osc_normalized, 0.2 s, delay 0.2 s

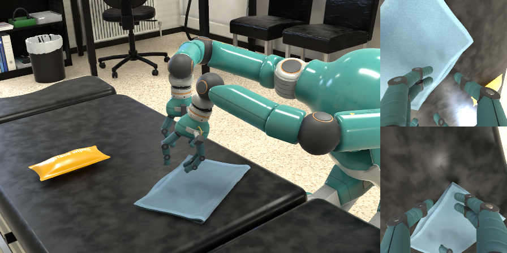R 506 -329 73, 4 -1 -100, -90 43 -4, 40, tips 0 -29 145, 12 28 147, -12 28 147. L 603 -211 84, 31 -25 -92, 83 -39 39, 40, tips 0 29 145, 12 -28 146, -12 -28 146. Camera 1220 749 693, -52 -75 -40, -81 58 -4

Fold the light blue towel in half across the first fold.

[-0.010, 0.022, -0.006, 0.003, 0.007, 0.196, 0.37, 0.000, 0.000, 0.000, 0.000, 0.000, 0.000, 0.000, 0.000, 0.000, -0.148, 0.031, -0.013, 0.000, 0.110, 0.183, 0.36, 0.000, 0.000, 0.000, 0.000, 0.000, 0.000, 0.000, 0.000, 0.000]
